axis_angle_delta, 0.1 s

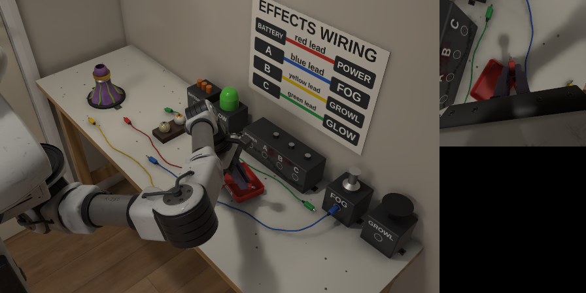R 690 -137 87, 26 -43 -86, -85 -53 0, 12. Base. Camera 130 -705 923, 48 57 -67, 76 -65 -1

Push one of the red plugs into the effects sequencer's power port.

position: 2.1 3.0 0.0; rotation: 0.03 0.01 1.00 14.5; gripper: 0.0
base: 0.0 0.0 0.0
